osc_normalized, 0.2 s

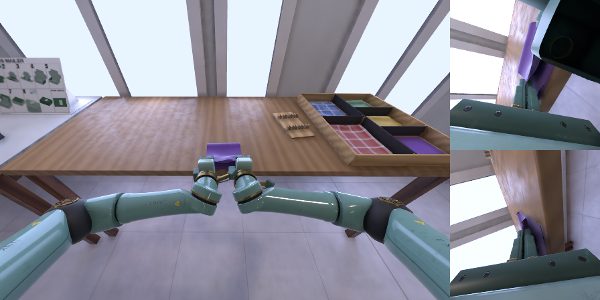R 629 -52 29, 95 6 -32, -32 3 -95, 2. L 623 57 30, 95 2 -32, -32 -7 -95, 2. Base. Head 0 42. Camera 220 0 447, 74 0 -67, 0 -100 0

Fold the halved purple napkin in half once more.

[-0.015, -0.004, -0.020, 0.000, 0.038, 0.000, 1.00, -0.013, 0.000, -0.027, 0.000, 0.038, 0.000, 1.00, 0.000, 0.000, 0.000, 0.000, 0.000]
